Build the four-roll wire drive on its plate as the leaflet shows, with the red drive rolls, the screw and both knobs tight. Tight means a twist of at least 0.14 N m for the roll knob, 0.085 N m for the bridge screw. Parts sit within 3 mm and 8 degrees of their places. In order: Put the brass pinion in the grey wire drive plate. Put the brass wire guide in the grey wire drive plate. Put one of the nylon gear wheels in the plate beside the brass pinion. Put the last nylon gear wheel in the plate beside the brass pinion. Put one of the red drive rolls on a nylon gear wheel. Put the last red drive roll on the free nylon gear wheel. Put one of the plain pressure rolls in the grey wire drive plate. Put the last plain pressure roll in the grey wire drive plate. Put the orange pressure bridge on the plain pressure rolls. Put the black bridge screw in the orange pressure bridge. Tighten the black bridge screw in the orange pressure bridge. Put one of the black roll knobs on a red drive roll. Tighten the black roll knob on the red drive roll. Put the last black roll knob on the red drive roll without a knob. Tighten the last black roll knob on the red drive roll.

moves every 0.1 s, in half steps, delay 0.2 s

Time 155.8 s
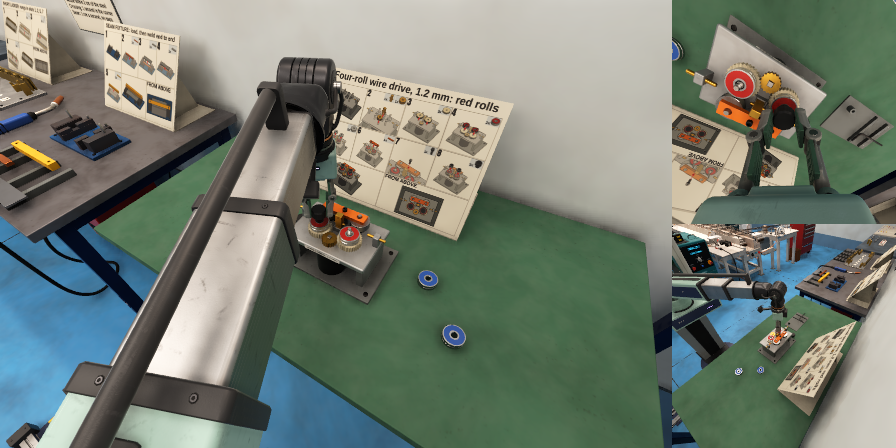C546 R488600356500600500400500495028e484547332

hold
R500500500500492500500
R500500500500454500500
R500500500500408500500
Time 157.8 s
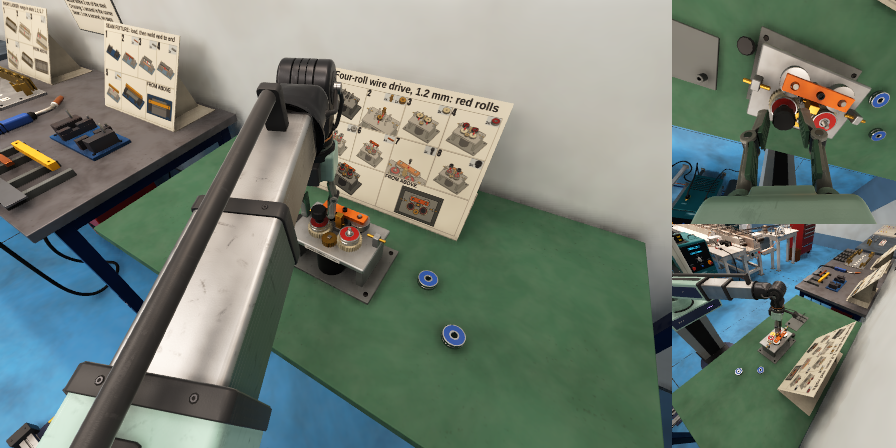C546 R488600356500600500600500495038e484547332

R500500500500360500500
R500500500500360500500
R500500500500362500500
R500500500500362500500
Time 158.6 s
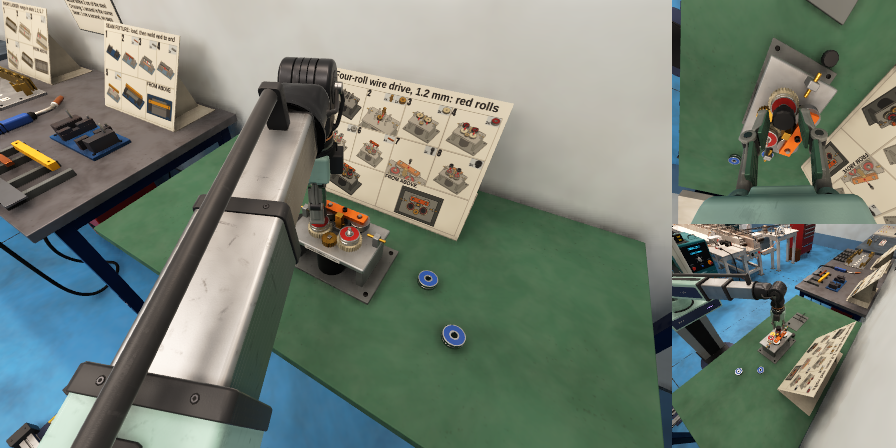C546 R488600357499600500495500600038e485547332

R500500500500362500500
R500500500500370500500
R500500500500408500500
R500500500500452500500
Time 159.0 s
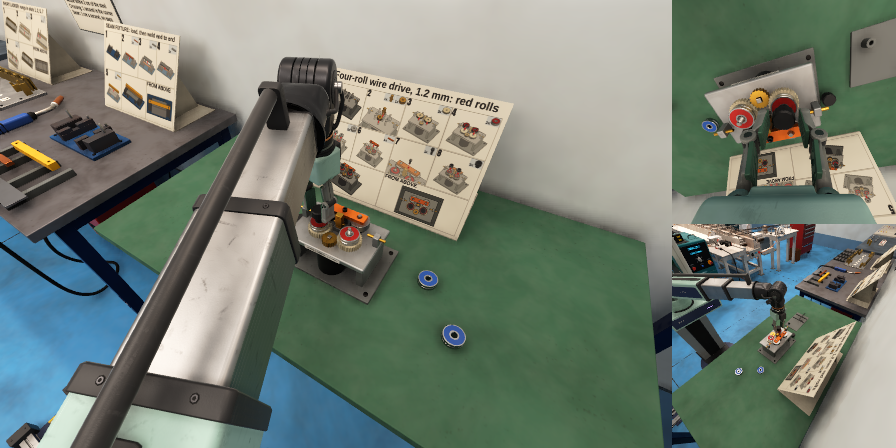C546 R488600357499600500422500563038e485547332

hold
hold
hold
R500500500500500500485
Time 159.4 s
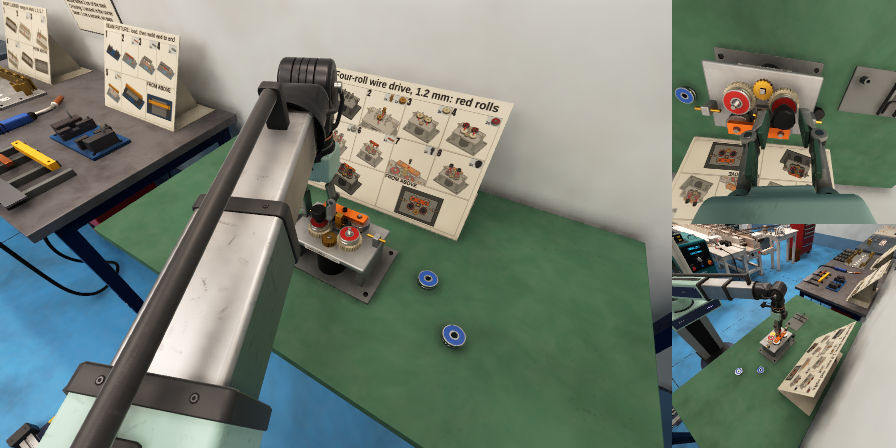C546 R488600357500600499407500536038e485547332

hold
hold
hold
R500500500500508500500
R500500500500546500494
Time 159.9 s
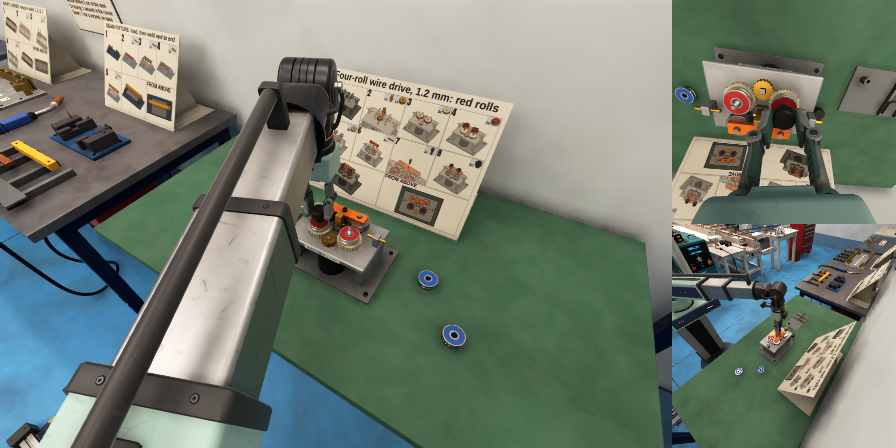C546 R488600357500600499407500536028e485547332

R500500500500592500500
R500500500500624500500
R500500500500636500500
R500500500500638500500
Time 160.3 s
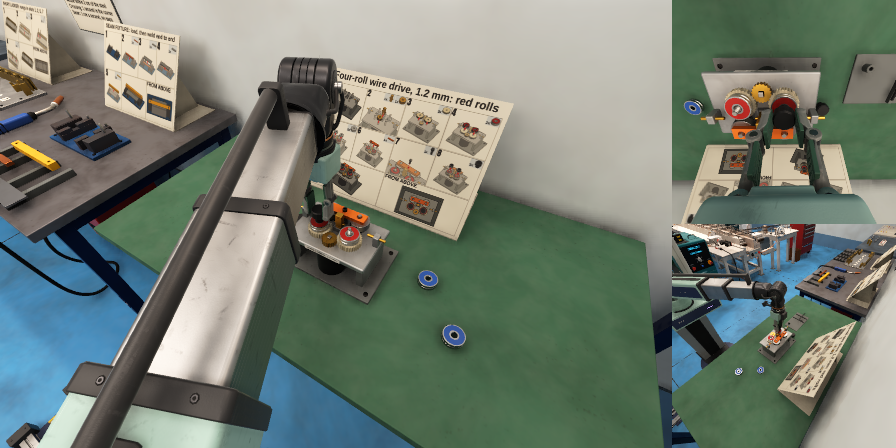C546 R488600357500600500418500557028e485547332

R500500500500640500500
R500500500500640500500
R500500500500640500500
R500500502500638500500
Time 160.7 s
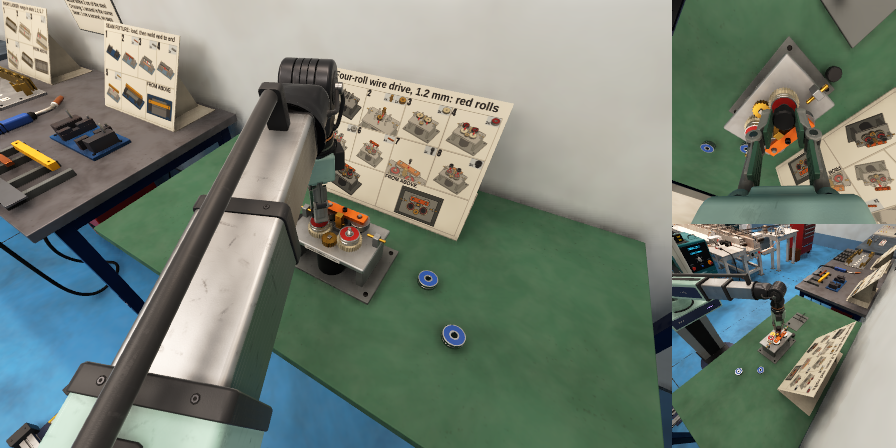C546 R488600356499600500485500599028e485547332

R500500502500638500500
R500500502500638500500
R500500502500640500500
R500500502500640500500
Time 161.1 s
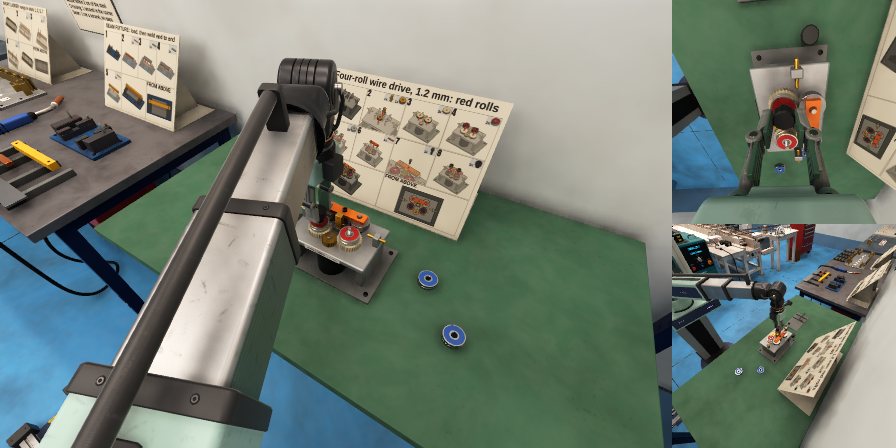C546 R488601356500600500564500577028e485547332

R500500502500640500500
R500500502500640500500
R500500502500640500500
R500500502500640500500
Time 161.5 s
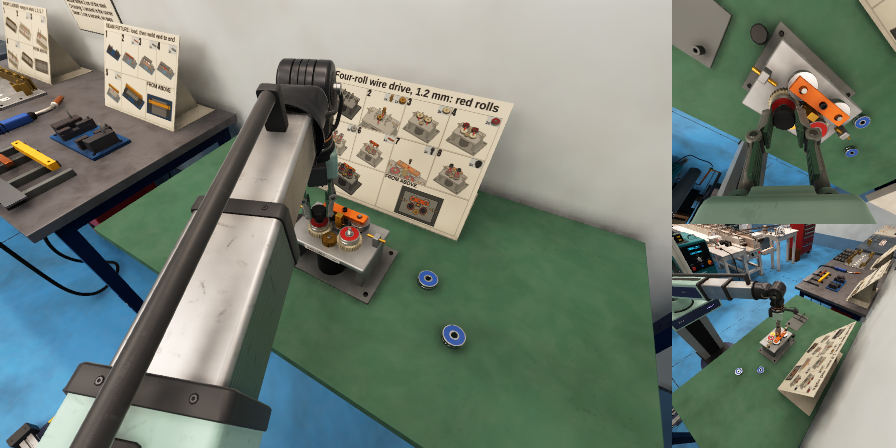C546 R488601356500600500600500504028e484547332

R502500502500638500500
R502500502500638500500
R502500502500638500500
R502500502500640500500
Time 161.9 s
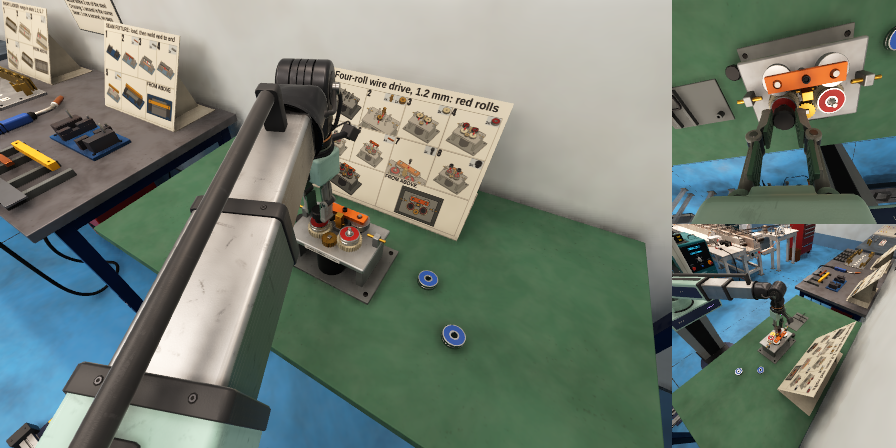C546 R488601356501600500570500428028e484547332

R502500502500640500500
R502500502500640500500
R502500500500640500500
R502500500500640500500
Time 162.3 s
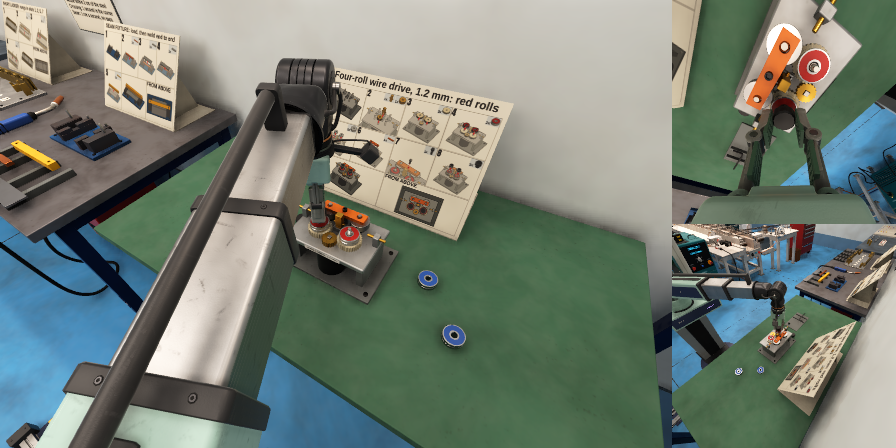C546 R488601356500600500494500400028e484547332

R502500500500640500500
R502500500500638500500
R502500500500630500500
R500500500500592500500
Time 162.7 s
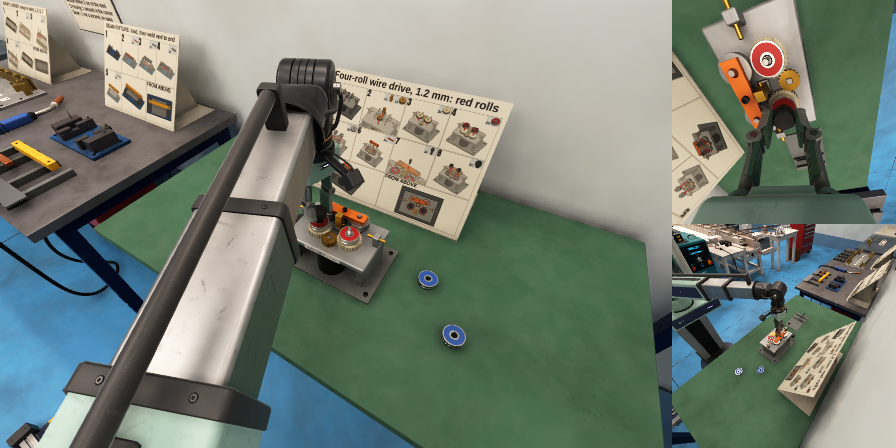C546 R488601357500600500421500438028e484547332

R500500500500548500500
R500500500500516500500
hold
hold
